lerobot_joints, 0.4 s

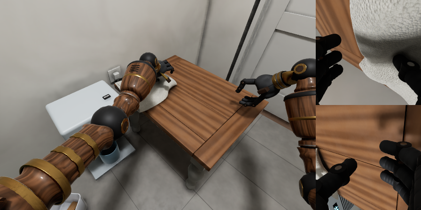R joints 35 30 89 54 -97 143, 667 -343 547, 41 40 -82, -58 -58 -57, 29, tips 0 -24 145, 23 23 146, 0 22 146, -23 23 146. L joints 62 -14 32 3 -51 -44, 877 12 498, 65 -26 -72, -37 71 -60, 67, tips 0 42 145, 23 -43 147, 0 -43 146, -23 -43 147. Torso joints 290. Head 3 46. Camera 131 4 1016, 70 3 -72, 5 -100 0
{"right_j1.pos": 35.2, "right_j2.pos": 30.2, "right_j3.pos": 88.9, "right_j4.pos": 54.1, "right_j5.pos": -97.2, "right_j6.pos": 143.5, "right_grip.pos": 23, "right_thumb_x.pos": 0.0, "right_thumb_y.pos": -24.3, "right_thumb_z.pos": 144.7, "right_index_x.pos": 23.0, "right_index_y.pos": 23.0, "right_index_z.pos": 146.3, "right_middle_x.pos": 0.0, "right_middle_y.pos": 22.5, "right_middle_z.pos": 146.5, "right_ring_x.pos": -23.0, "right_ring_y.pos": 23.0, "right_ring_z.pos": 146.4, "left_j1.pos": 62.1, "left_j2.pos": -14.2, "left_j3.pos": 31.8, "left_j4.pos": 2.5, "left_j5.pos": -51.2, "left_j6.pos": -44.2, "left_grip.pos": 53, "left_thumb_x.pos": 0.0, "left_thumb_y.pos": 42.0, "left_thumb_z.pos": 144.8, "left_index_x.pos": 23.0, "left_index_y.pos": -42.6, "left_index_z.pos": 146.5, "left_middle_x.pos": 0.0, "left_middle_y.pos": -42.6, "left_middle_z.pos": 146.3, "left_ring_x.pos": -23.0, "left_ring_y.pos": -42.5, "left_ring_z.pos": 146.8, "t1.pos": 290.4, "pan.pos": 2.8, "tilt.pos": 45.7}

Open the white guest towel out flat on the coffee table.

{"right_j1.pos": 35.3, "right_j2.pos": 30.0, "right_j3.pos": 88.9, "right_j4.pos": 53.9, "right_j5.pos": -97.2, "right_j6.pos": 143.4, "right_grip.pos": 23, "right_thumb_x.pos": 0.0, "right_thumb_y.pos": -24.7, "right_thumb_z.pos": 144.8, "right_index_x.pos": 23.0, "right_index_y.pos": 23.3, "right_index_z.pos": 146.4, "right_middle_x.pos": 0.0, "right_middle_y.pos": 22.8, "right_middle_z.pos": 146.6, "right_ring_x.pos": -23.0, "right_ring_y.pos": 23.3, "right_ring_z.pos": 146.5, "left_j1.pos": 61.8, "left_j2.pos": -14.8, "left_j3.pos": 30.6, "left_j4.pos": 2.3, "left_j5.pos": -46.8, "left_j6.pos": -43.8, "left_grip.pos": 53, "left_thumb_x.pos": 0.0, "left_thumb_y.pos": 42.8, "left_thumb_z.pos": 144.9, "left_index_x.pos": 23.0, "left_index_y.pos": -42.9, "left_index_z.pos": 146.6, "left_middle_x.pos": 0.0, "left_middle_y.pos": -42.9, "left_middle_z.pos": 146.3, "left_ring_x.pos": -23.0, "left_ring_y.pos": -42.9, "left_ring_z.pos": 146.8, "t1.pos": 290.4, "pan.pos": 2.9, "tilt.pos": 45.8}
